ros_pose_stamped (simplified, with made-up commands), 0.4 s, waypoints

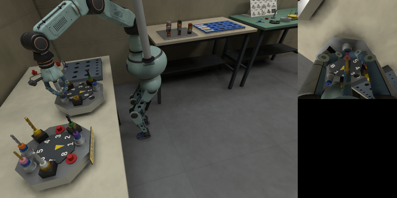R 366 539 987, 0 1 -100, 50 -86 -1, 13, tips 0 -14 146, 12 7 146, -13 8 146. Base. Camera -39 1194 1437, -3 -77 -63, -100 8 -5
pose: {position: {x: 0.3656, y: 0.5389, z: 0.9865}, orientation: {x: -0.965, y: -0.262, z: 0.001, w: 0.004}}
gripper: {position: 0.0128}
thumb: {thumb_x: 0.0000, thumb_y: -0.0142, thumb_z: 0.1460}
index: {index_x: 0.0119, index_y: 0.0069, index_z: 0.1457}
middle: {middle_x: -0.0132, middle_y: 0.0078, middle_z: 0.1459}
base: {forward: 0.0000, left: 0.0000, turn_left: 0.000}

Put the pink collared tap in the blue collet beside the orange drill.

pose: {position: {x: 0.3660, y: 0.5380, z: 1.0055}, orientation: {x: -0.965, y: -0.262, z: 0.001, w: 0.003}}
gripper: {position: 0.0199}
thumb: {thumb_x: 0.0000, thumb_y: -0.0187, thumb_z: 0.1463}
index: {index_x: 0.0158, index_y: 0.0093, index_z: 0.1459}
middle: {middle_x: -0.0172, middle_y: 0.0102, middle_z: 0.1461}
base: {forward: -0.0001, left: 0.0000, turn_left: 0.000}
